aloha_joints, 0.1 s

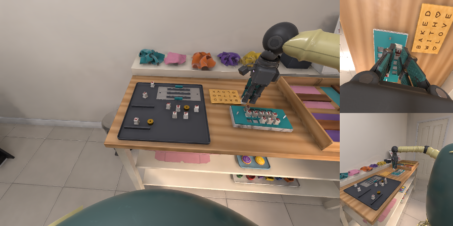R joints 109 40 81 110 105 88 -28, 683 -98 947, 0 0 -100, 99 11 0, 15. Torso joints 504. Camera 124 30 1352, 63 26 -73, 37 -93 0
[1.896, 0.705, 1.420, 1.912, 1.825, 1.544, -0.496, 0.13, 0.504]

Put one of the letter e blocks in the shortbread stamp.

[1.880, 0.762, 1.406, 1.890, 1.797, 1.550, -0.713, 0.08, 0.504]
